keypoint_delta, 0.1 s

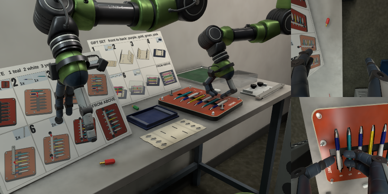R 283 393 1062, -6 100 5, -73 -8 67, 18, tips 0 -19 130, 12 17 131, -12 17 131. L -151 262 563, 0 100 0, 58 0 -82, 126, tips 0 75 145, 12 -74 147, -12 -74 147. Base. Camera 449, 0 34 94, 100 1 0

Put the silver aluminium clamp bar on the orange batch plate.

R538478534495500502489496508t500501500i500500500m500499500 L500500500 B500500500
